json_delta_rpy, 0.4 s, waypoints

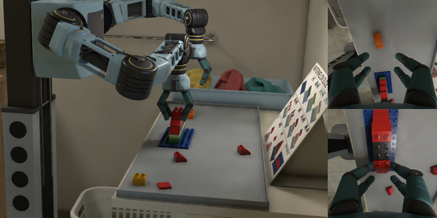R 382 -42 103, 2 2 -100, 100 -3 2, 24, tips 19 -21 131, 19 20 131, -19 27 132, -19 -26 132. L 410 250 156, 0 0 -100, 99 -17 0, 55, tips 19 35 131, 19 -36 131, -19 -35 131, -19 36 131. Base. Camera 552 -1675 559, -12 96 -26, 99 13 3

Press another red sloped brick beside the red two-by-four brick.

{"right": {"position": {"x": -0.1, "y": -0.3, "z": -9.9}, "rotation": {"roll": -0.2, "pitch": 0.1, "yaw": 0.0}, "grip": 0.09, "thumb": {"thumb_x": 0.0, "thumb_y": 26.9, "thumb_z": -11.2}, "index": {"index_x": 0.0, "index_y": -42.1, "index_z": -26.9}, "middle": {"middle_x": 0.0, "middle_y": 0.3, "middle_z": 0.1}, "ring": {"ring_x": 0.0, "ring_y": -0.3, "ring_z": 0.1}}, "left": {"position": {"x": 0.3, "y": 0.1, "z": -0.1}, "thumb": {"thumb_x": 0.0, "thumb_y": 0.2, "thumb_z": 0.0}, "index": {"index_x": 0.0, "index_y": 0.1, "index_z": 0.0}, "middle": {"middle_x": 0.0, "middle_y": -0.1, "middle_z": -0.5}, "ring": {"ring_x": 0.0, "ring_y": -0.4, "ring_z": 0.0}}, "base": {"forward": -0.1, "left": 0.0, "turn_left": 0.0}}
